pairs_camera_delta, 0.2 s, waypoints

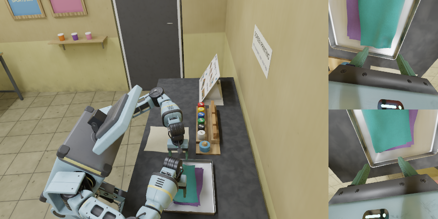R 54 413 1159, 8 81 58, 99 1 -15, 80. L 83 271 1354, 9 81 58, -99 0 14, 80. Base. Camera 1112, -9 -81 -58

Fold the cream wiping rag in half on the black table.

R: position x=-1 y=-1 z=+1 rotation rx=-0.1 ry=+0.0 rz=+0.0 | L: position x=+0 y=-1 z=+1 rotation rx=-0.1 ry=+0.0 rz=+0.0 | base forward=-2 left=+10 turn_left=+0.0
